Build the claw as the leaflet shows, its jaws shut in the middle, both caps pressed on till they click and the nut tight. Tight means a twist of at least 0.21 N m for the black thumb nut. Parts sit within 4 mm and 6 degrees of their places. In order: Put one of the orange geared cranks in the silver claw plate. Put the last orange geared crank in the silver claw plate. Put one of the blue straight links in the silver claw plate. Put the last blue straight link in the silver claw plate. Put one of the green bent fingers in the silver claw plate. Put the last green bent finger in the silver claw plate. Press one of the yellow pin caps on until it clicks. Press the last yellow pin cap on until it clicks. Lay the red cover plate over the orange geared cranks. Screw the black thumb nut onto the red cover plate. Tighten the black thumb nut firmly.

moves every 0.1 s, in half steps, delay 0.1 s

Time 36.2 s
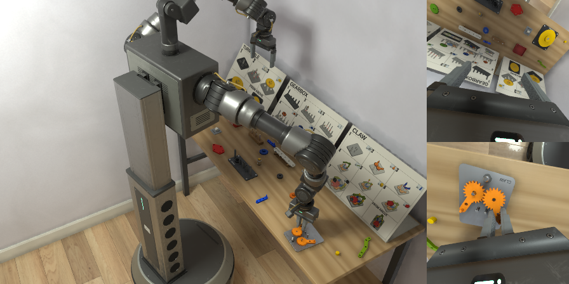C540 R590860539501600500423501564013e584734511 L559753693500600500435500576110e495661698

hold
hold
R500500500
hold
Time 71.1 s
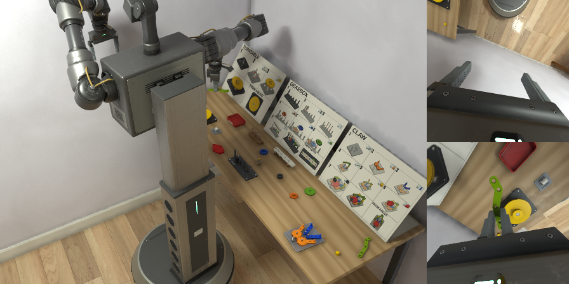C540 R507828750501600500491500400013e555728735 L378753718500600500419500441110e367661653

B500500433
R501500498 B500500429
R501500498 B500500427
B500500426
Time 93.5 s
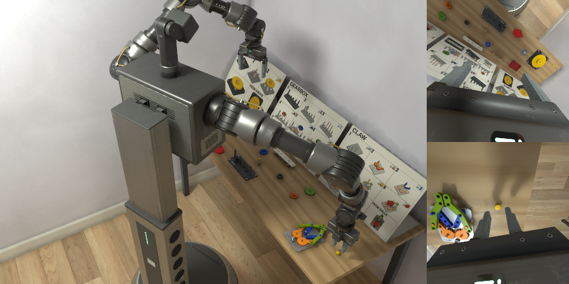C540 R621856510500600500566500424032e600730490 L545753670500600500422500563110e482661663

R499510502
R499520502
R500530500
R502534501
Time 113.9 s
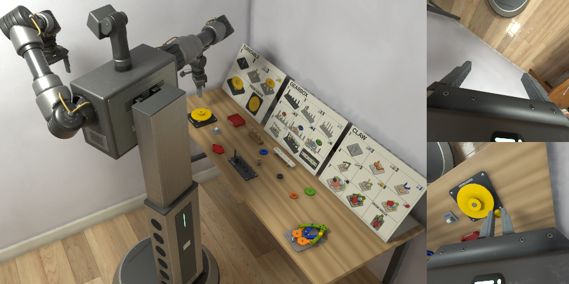C540 R485839754500600501475500597015e512725723 L332753670500600500437500423110e338661604

R501500498 B500500437
R503500499 L503498499 B500500433
B500500428
B500500425
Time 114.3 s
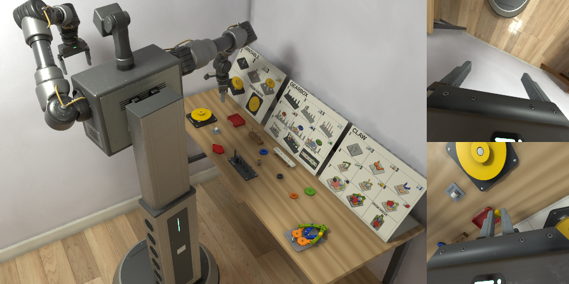C540 R518839740501600500495500600015e537725706 L351753688500600500423500437110e344661622

B500500423
L500500500 B500500420
R499498497 B500500418
B500500417
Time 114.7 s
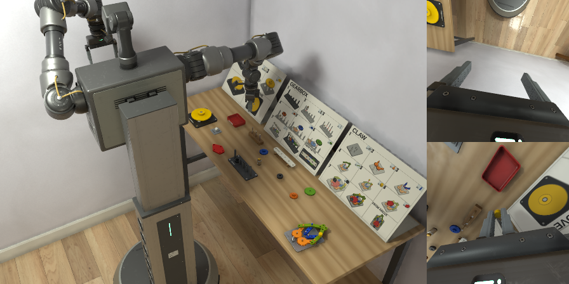C540 R554839716501600500519500598015e564725678 L379753705500600500410500457110e356661642

B500500417
B500500416
B500500417
B500500418
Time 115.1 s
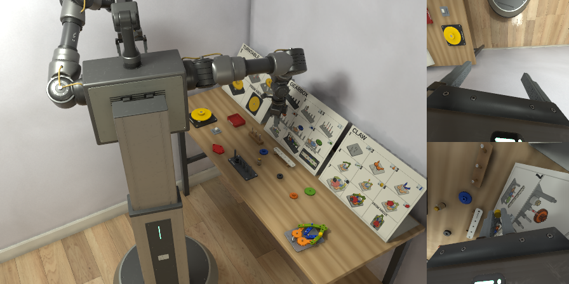C540 R584839681501600500543500590015e584725642 L412753715500600500402500481110e373661660

B500500421
B500500423
B500500427
B500500431
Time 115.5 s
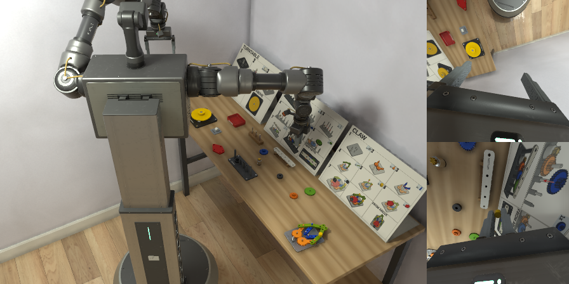C540 R601839647501600500561500579015e594725604 L441753716500600500400500502110e394661672

B500500434
B500500440
R499500502 B500500446
L497500501 B500500451
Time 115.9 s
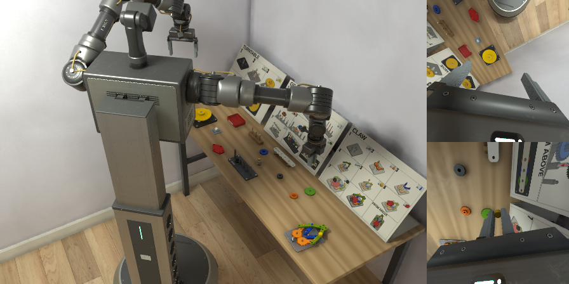C540 R611839609501600500577500564015e595725572 L470753712500600500403500524110e413661678

B500500457
R499498502 L497500501 B500500463
B500500470
L497500501 B500500477
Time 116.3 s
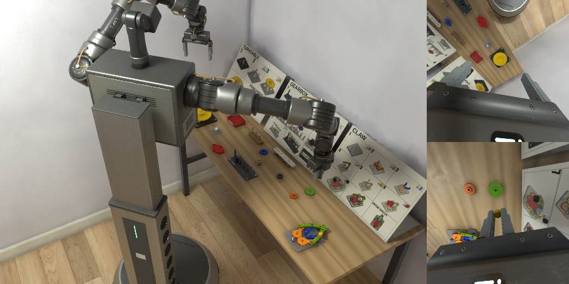C540 R613839586501600500585500553015e592725550 L486753706500600500407500536110e426661680

L496500502 B500500484
R500498504 B500500491
L496500502 B503500497
B514500500
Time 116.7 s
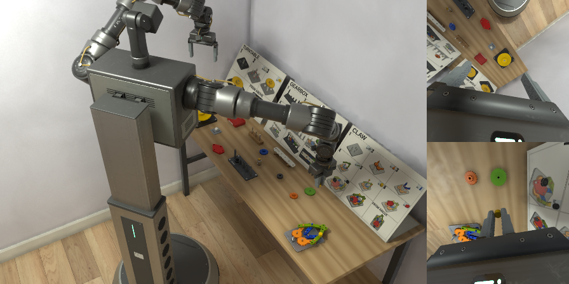C540 R613839579501600500587499550015e590725542 L491753704500600500408500540110e431661681

R499500502 B529500500
R501502506499500502500 B539500500
B538500501
B528500501
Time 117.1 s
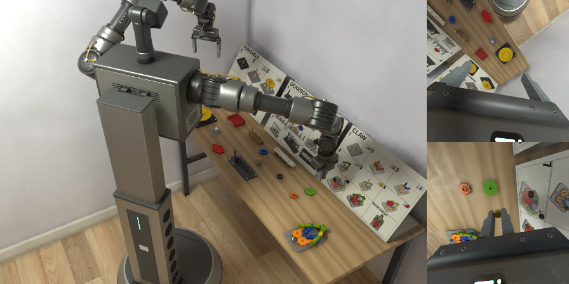C540 R617838588501600500587499550015e595725551 L495752713500600501409500540110e436661691

R498498496 B512500499
B502500490
B499500476
R495496482 L493490481 B499500460
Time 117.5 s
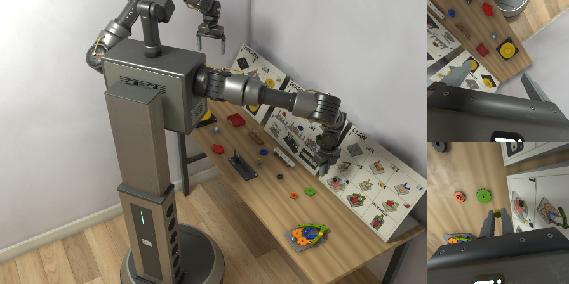C540 R621839593500600499588501548015e597725557 L501754721500600500409500542110e439660698

L506500499 B499500447
B500500437
R505504508 B501500433
B501500430
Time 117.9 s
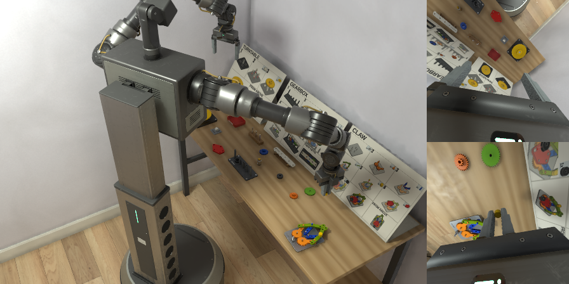C540 R617839562500600500594500533015e589725534 L521753708500600500418500557110e454661696

R494496491 L494494491 B500500433
L494494491 B499500439
R497498501 B499500449
L500502507 B500500462
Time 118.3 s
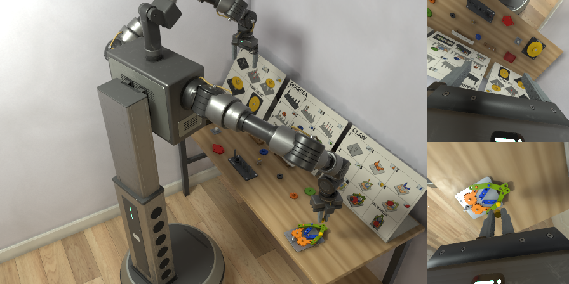C540 R606839527500600500599500514015e573725505 L540753689500600501430500572110e474661692

B500500477
R503498507
R500498504 L495500504
L494498501
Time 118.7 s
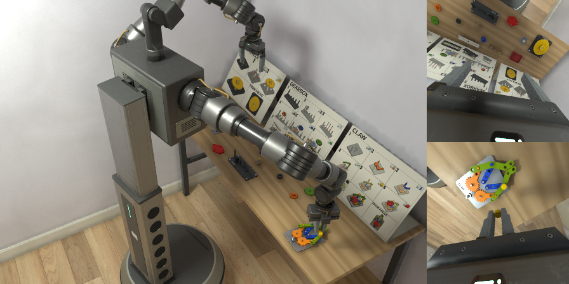C540 R602839519500600500600500508015e565725495 L545753684500600500435500576110e481661689

hold
hold
hold
R501502503500510500500
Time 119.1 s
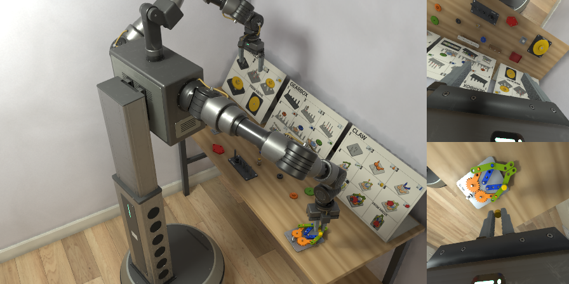C540 R602839519500600500600500508015e565725495 L545753684500600500434500576110e481661689

R499504509500524500500
R499506516500546500500
R499510521500564500500
R500514526500584500500
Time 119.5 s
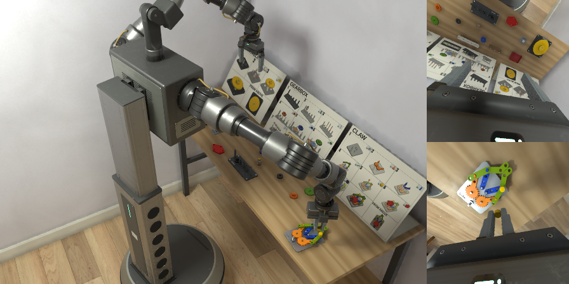C540 R602840521500600500599500485015e566726496 L545753684500600500434500576110e481661689

R501518529500594500500
R501518532500600500500
R499518531500602500500
R500516533498604499500
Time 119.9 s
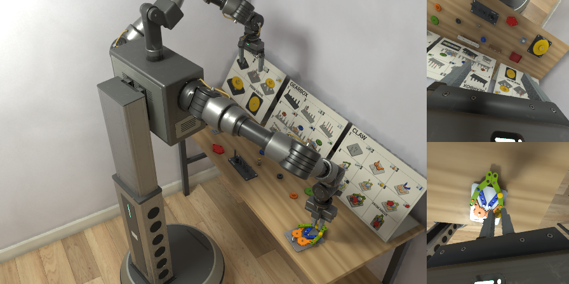C540 R602843527500600500569500428015e569729499 L545753684500600500434500576110e481661689

R499514531498602499500
R500512533500602500500
R499514531500602500500
R499516531500602500500e513514520
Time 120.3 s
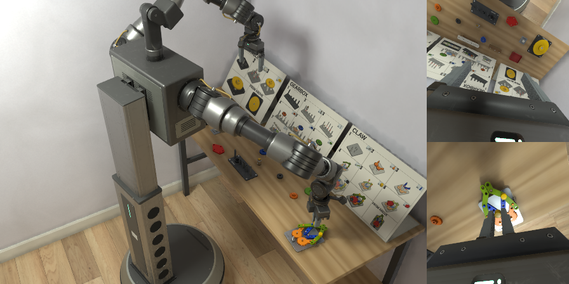C540 R602846534500600500504500400015e571732503 L545753684500600500434500576110e481661689

R499518531500602500500e514514523
R499520531500596500500
R499524528500588500500
R498526522500570500500
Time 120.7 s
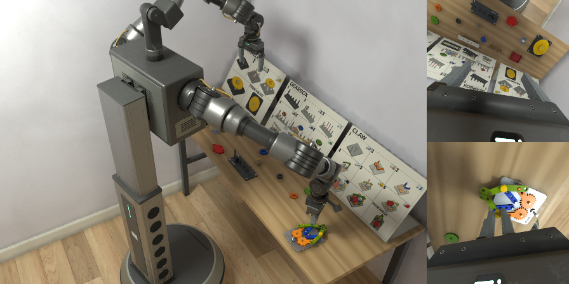C540 R602850540499600500439500420015e574736507 L545753684500600500434500576110e481661689

R499524516500550500500
R499516509500526500500
R501510503500512500500
R500504500
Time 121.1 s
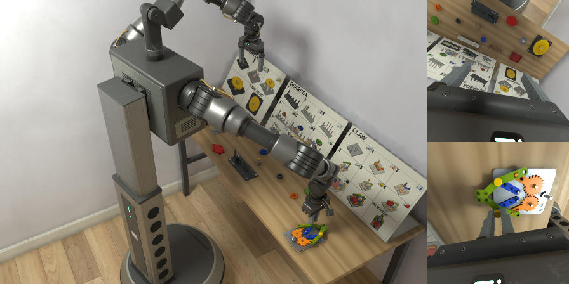C540 R602855543499600500419500442015e575740511 L545753684500600500434500576110e481661689

hold
hold
R500500500
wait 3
R497502501
R497504501
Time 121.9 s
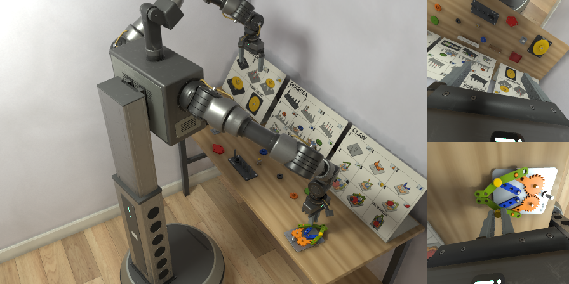C540 R602855543499600500418500443015e575740511 L545753684500600500434500576110e481661689

R497510501
R500514500
R500510500
hold
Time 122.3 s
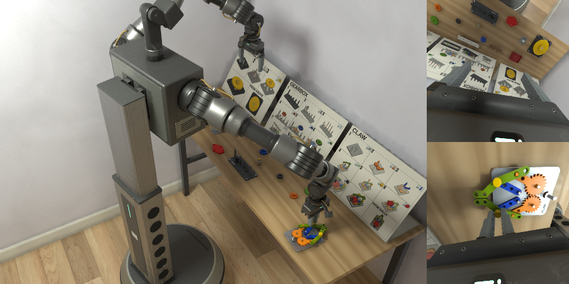C540 R602858543499600500418500443015e575741512 L545753684500600500434500576110e481661689

hold
R500500500
R500502500
R499508502
R499510502
hold
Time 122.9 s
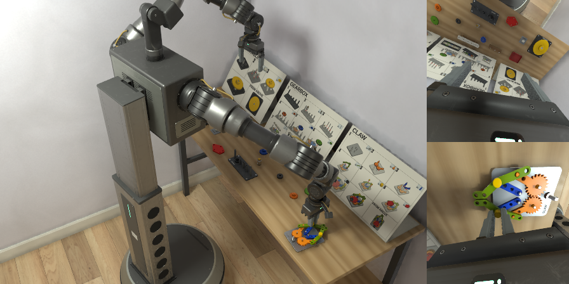C540 R602858543500600500418500443015e575742512 L545753684500600500434500576110e481661689

hold
R500502500500500500500
R500498500
R500494500
R500492500
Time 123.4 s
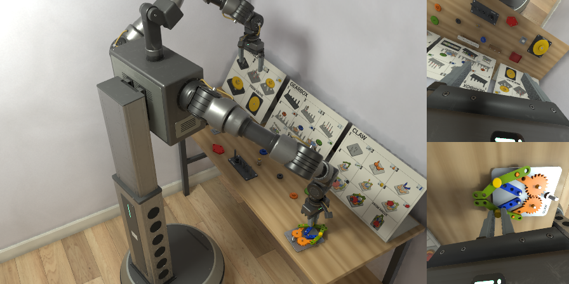C540 R602858543500600500418500443015e575742512 L545753684500600500434500576110e481661689

hold
hold
R500498500
hold
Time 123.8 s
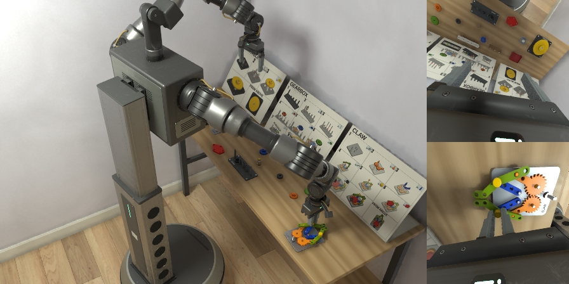C540 R602857543500600500418500443015e575741512 L545753684500600500434500576110e481661689

hold
hold
R500502500
R500504500
R500506500
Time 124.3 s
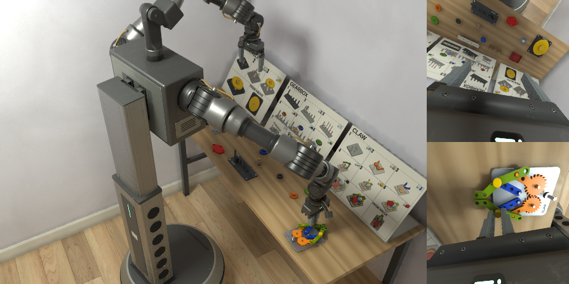C540 R602857543500600500418500443015e575741512 L545753684500600500434500576110e481661689

R500506500500500500514
R502504501500500500509
hold
hold
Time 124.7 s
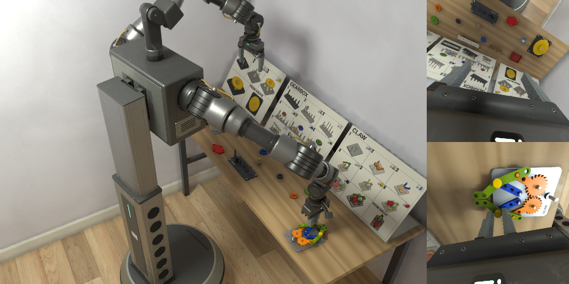C540 R602858542500600500417500444024e575742512 L545753684500600500434500576110e481661689

hold
hold
R497490501
R497480501500498500503
R493462507500496500500
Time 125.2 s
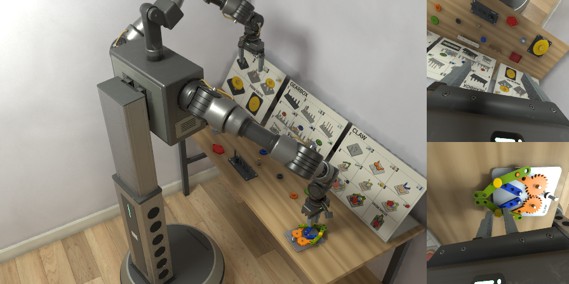C540 R602857543500600500418500443024e575742512 L545753684500600500434500576110e481661689

R485450519500494500512
R471446541500486500500
R454450561500478500524
R437462583500472500500
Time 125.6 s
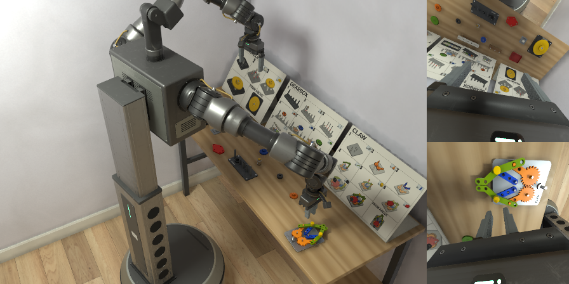C540 R598848548500600500422500437024e574737509 L545753684500600500434500576110e481661689

R426476597500466500537e523508538
R419488607500462500500
R418494609499462502526
R415498610499462502500
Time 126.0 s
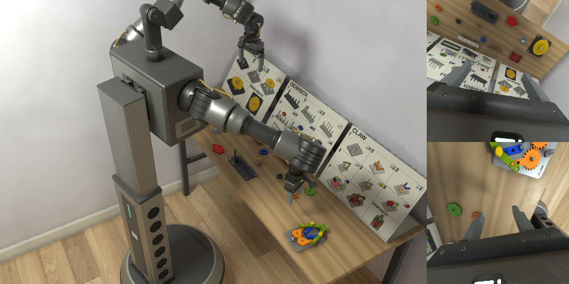C540 R583843568500600500439500420068e578738516 L545753684500600500434500576110e481661689

R415500610500462500513
R413500613500460500500
R414502611500462500509
R414502611500462500500e514532642
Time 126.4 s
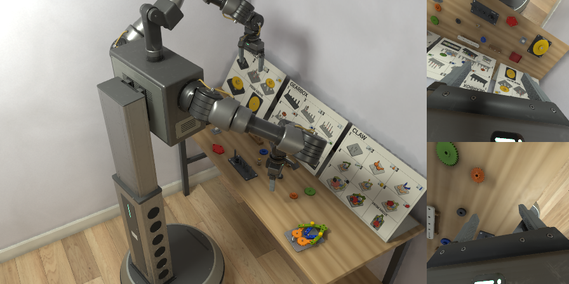C540 R566843591500600500463500407094e584747535 L545753684500600500434500576110e481661689

R414502611502462501503e510512658
R416500613499460502500e503496670
R414500611499460502500e488490675
R417498611500462500500e470488669
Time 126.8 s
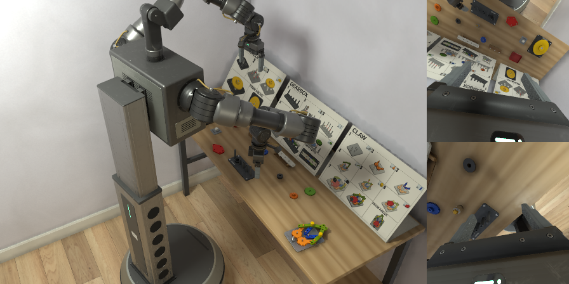C540 R551844610500600500486500401100e586751567 L545753684500600500434500576110e481661689

R417500611500462500500e455498656
R414500611500462500500e442490653
R413500610500462500500e432486644
R414498611500460500500e424488630
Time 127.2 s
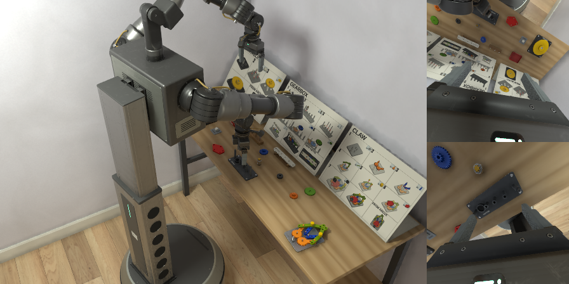C540 R532844636500600500517500401100e578750600 L545753684500600500434500576110e481661689

R415500610500460500500e418498614
R418508606502462501500e413504599
R421516604502464501500
R434532588502470501500
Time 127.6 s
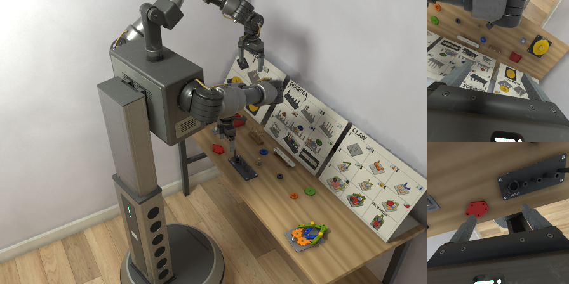C540 R515845658500600499543500410100e561749624 L545753684500600500434500576110e481661689

R449544569503476499500e423534543
R468548543501484498500
R483544523
R495532508502498501500
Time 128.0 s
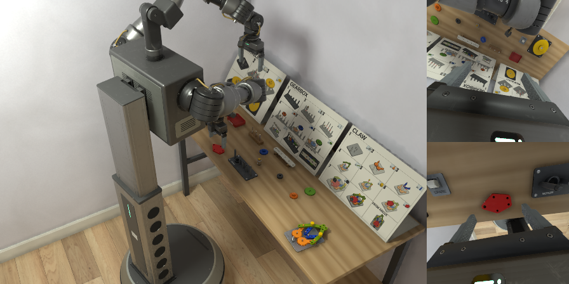C540 R505852670500600499556499417100e545754635 L545753684500600500434500576110e481661689

R500518500
R503508499
hold
hold
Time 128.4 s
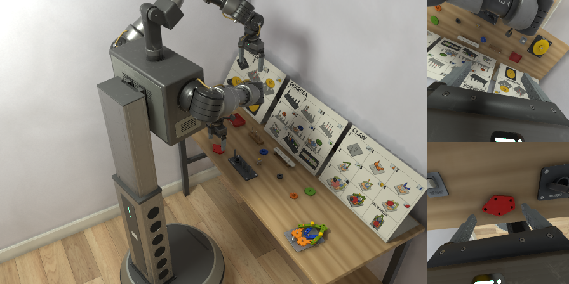C540 R505857671500600500557500418100e543757635 L545753684500600500434500576110e481661689

hold
R503510499
R504520500
R504530500
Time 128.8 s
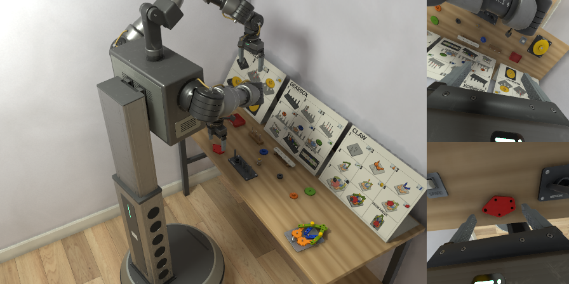C540 R505858671500600500557500418100e543757635 L545753684500600500434500576110e481661689

R503532502
R502528501
R500520500
R498512499
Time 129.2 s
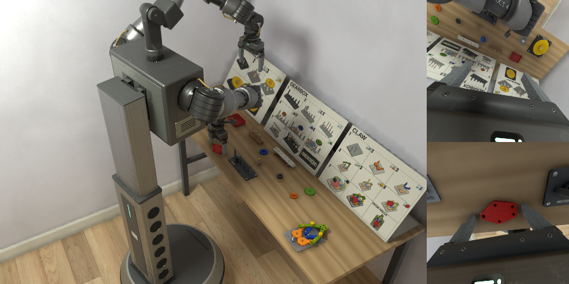C540 R506864672500600500557500418100e540761634 L545753684500600500434500576110e481661689

hold
hold
R500500500500500500460
R500500500500500500460
R500500500500500500460
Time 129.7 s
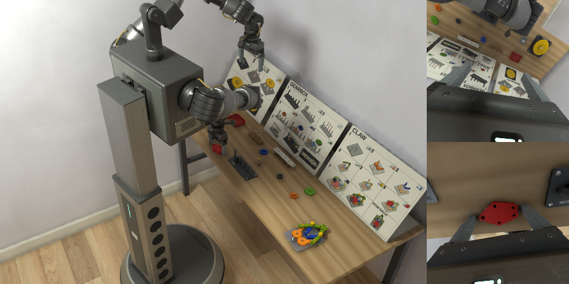C540 R506865672500600500557500418100e540762634 L545753684500600500434500576110e481661689

R500500500500500500460
R500498500500500500490
R500498500500500500490
R500500500500500500490
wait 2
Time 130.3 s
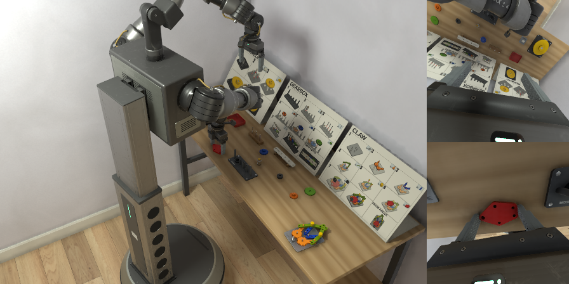C540 R506865672500600500557500418081e540762634 L545753684500600500434500576110e481661689

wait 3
R500490500
R500480500
R500462500
R499448497
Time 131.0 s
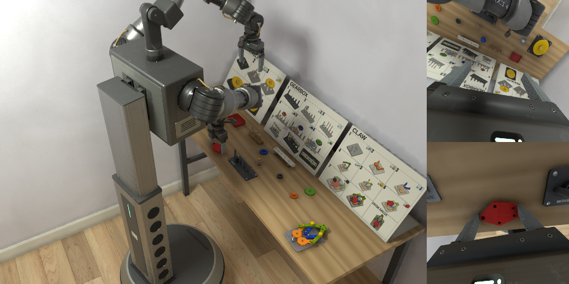C540 R506862672500600500557500418081e541761634 L545753684500600500434500576110e481661689

R507436485498496499500
R517432470498492499500
R533438445500486500500
R546450420500480500500
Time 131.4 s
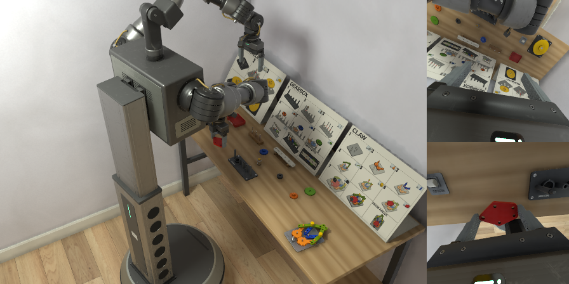C540 R508849668500600500560500420081e547754633 L545753684500600500434500576110e481661689

R556468401499474502500
R562482388499468502500e584474428
R567492381497468501500
R568496379498468499500
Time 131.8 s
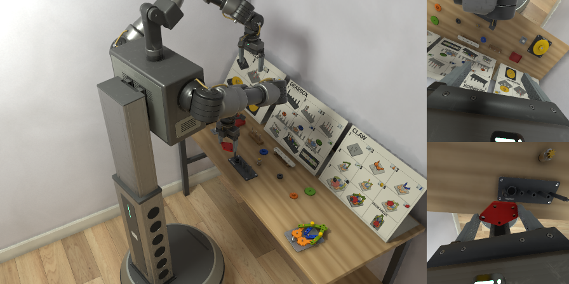C540 R519843647500600501574501433081e564747621 L545753684500600500434500576110e481661689

R567500384500468500500
R567500384499468502500
R568500382499468502500
R567500381500468500500e554482371
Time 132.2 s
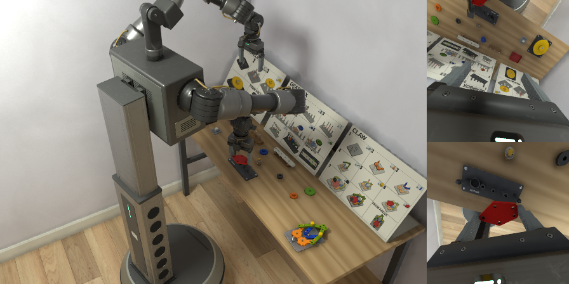C540 R533843623500600500587500451081e579745600 L545753684500600500434500576110e481661689

R564502382500468500500
R564500382498468499500
R564500385500468500500e517492325
R568500382500468500500e502488316
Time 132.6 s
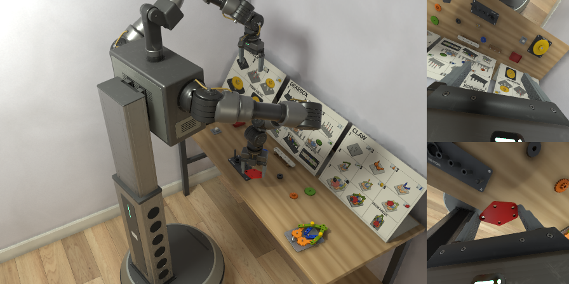C540 R547843599500600500596500472081e589741572 L545753684500600500434500576110e481661689

R569502381500468500500e487476320
R569500381500468500500e474466336
R567500381500466500500e458470340
R566498383500466500500e447472352
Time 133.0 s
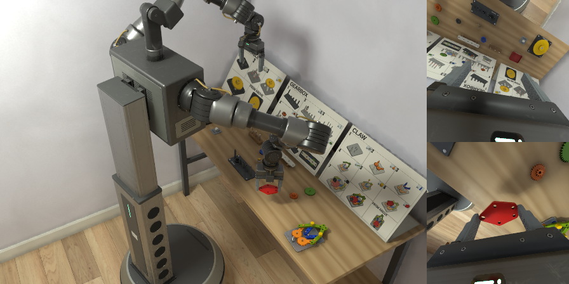C540 R561843575499600500600501495081e587737536 L545753684500600500434500576110e481661689

R568496382501468498500
R569498381501468498500
R567506384500468500500
R564514389500468500500
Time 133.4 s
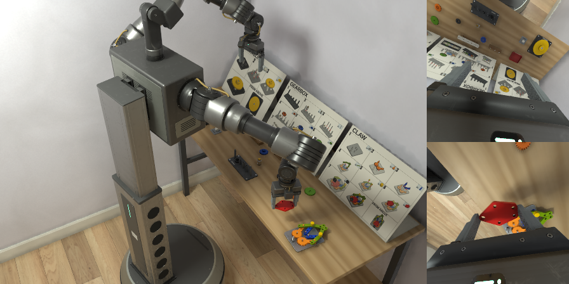C540 R573843554500600500599500514081e575730509 L545753684500600500434500576110e481661689

R558526402498472499500
R550536418499476497500
R534540443499482497500
R520538465500490500500
